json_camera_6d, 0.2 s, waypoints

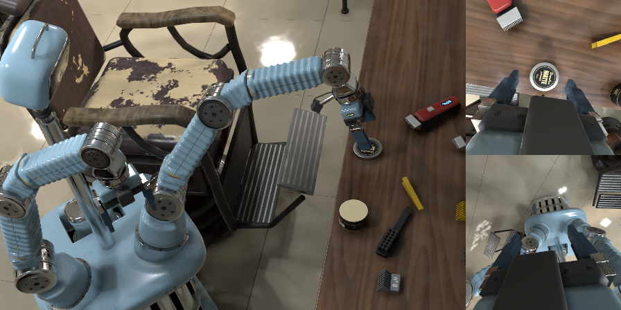R -231 133 1468, 15 68 72, -85 46 -25, 94. L 347 -62 1680, 46 66 60, -22 73 -64, 94. Camera 1283, -15 -68 -72
{"right": {"position": [-0.231, 0.133, 1.468], "rotation": [0.502, 0.574, -0.648, -0.852, 0.457, -0.255], "gripper": 0.094}, "left": {"position": [0.347, -0.062, 1.680], "rotation": [0.860, -0.164, -0.483, -0.221, 0.735, -0.642], "gripper": 0.094}}

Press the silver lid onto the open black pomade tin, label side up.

{"right": {"position": [-0.231, 0.133, 1.468], "rotation": [0.501, 0.573, -0.648, -0.852, 0.458, -0.254], "gripper": 0.094}, "left": {"position": [0.355, -0.061, 1.683], "rotation": [0.859, -0.189, -0.477, -0.200, 0.732, -0.651], "gripper": 0.094}}
